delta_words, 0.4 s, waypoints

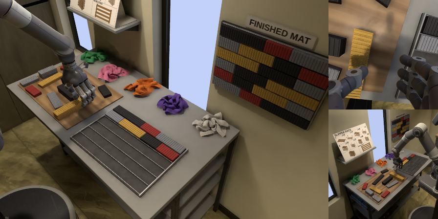R -407 852 1040, 10 99 -6, 85 -11 -52, 60, tips 0 -43 176, 30 41 178, 0 40 178, -30 41 178. Base. Camera 955, 0 66 75, 100 -1 0

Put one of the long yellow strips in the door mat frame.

R left 47 down 6 away 32 tipaway 1 cw 12 tipleft 1t500500500i500500500m500500500r500500500 B500500500
